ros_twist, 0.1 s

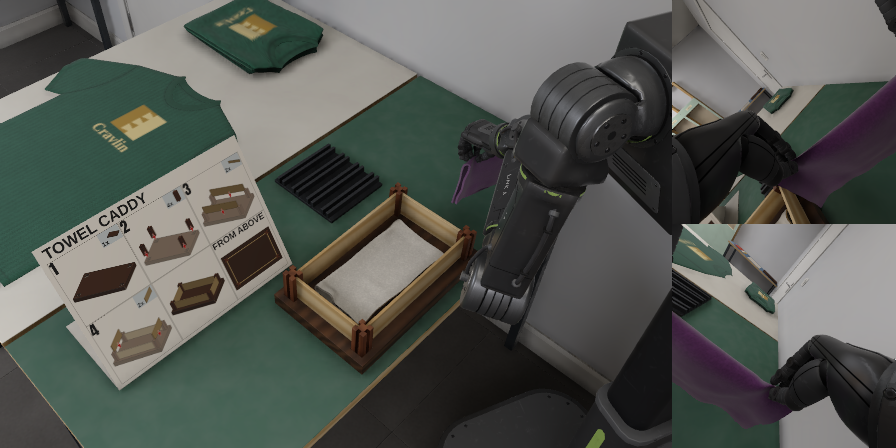R 447 -101 220, 26 2 -97, 96 12 26, 1, tips 12 24 105, 19 37 104, 4 38 105, -11 38 103, -23 40 92. L 419 83 213, 26 2 -97, -96 -13 -26, 1, tips 13 -27 104, 17 -40 105, 3 -41 105, -11 -38 103, -23 -40 92. Base. Camera -402 727 1106, 62 -26 -74, -38 -92 0

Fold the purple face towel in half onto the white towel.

right_twist: {linear: {x: -0.229, y: 0.063, z: 0.041}, angular: {x: 0.00, y: -0.24, z: -0.20}}
right_gripper: {position: 0.000}
right_thumb: {thumb_x: 0.000, thumb_y: 0.000, thumb_z: 0.000}
right_index: {index_x: 0.000, index_y: 0.000, index_z: 0.000}
right_middle: {middle_x: 0.000, middle_y: 0.000, middle_z: 0.000}
right_ring: {ring_x: 0.000, ring_y: 0.000, ring_z: 0.000}
right_little: {little_x: 0.000, little_y: 0.000, little_z: 0.000}
left_twist: {linear: {x: -0.182, y: 0.085, z: 0.050}, angular: {x: 0.09, y: -0.19, z: -0.21}}
left_gripper: {position: 0.000}
left_thumb: {thumb_x: 0.000, thumb_y: 0.000, thumb_z: 0.000}
left_index: {index_x: 0.000, index_y: 0.000, index_z: 0.000}
left_middle: {middle_x: 0.000, middle_y: 0.000, middle_z: 0.000}
left_ring: {ring_x: 0.000, ring_y: 0.000, ring_z: 0.000}
left_little: {little_x: 0.000, little_y: 0.000, little_z: 0.000}
cmd_vel: {linear: {x: 0.000, y: 0.000}, angular: {z: 0.00}}
